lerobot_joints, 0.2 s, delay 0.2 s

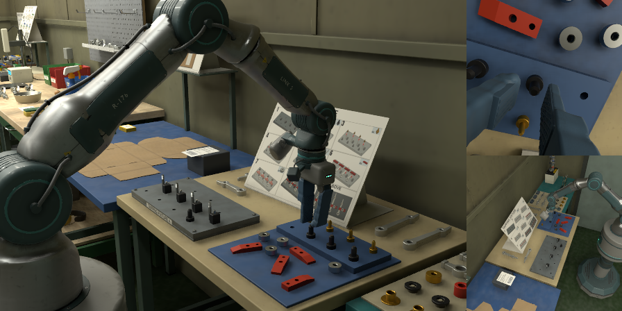R joints 2 47 83 4 49 1, 670 -10 60, 1 5 -100, 10 99 5, 27. Torso joints 226. Base. Camera -197 -820 560, 60 75 -28, 78 -63 -3
{"j1.pos": 2.1, "j2.pos": 47.0, "j3.pos": 83.5, "j4.pos": 4.0, "j5.pos": 49.1, "j6.pos": 1.0, "grip.pos": 30, "t1.pos": 225.5, "forward.pos": 0.0, "left.pos": 0.0, "turn_left.pos": 0.0}

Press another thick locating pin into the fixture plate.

{"j1.pos": 2.4, "j2.pos": 49.1, "j3.pos": 84.0, "j4.pos": 4.2, "j5.pos": 46.4, "j6.pos": 0.4, "grip.pos": 30, "t1.pos": 225.5, "forward.pos": 0.0, "left.pos": 0.0, "turn_left.pos": 0.0}
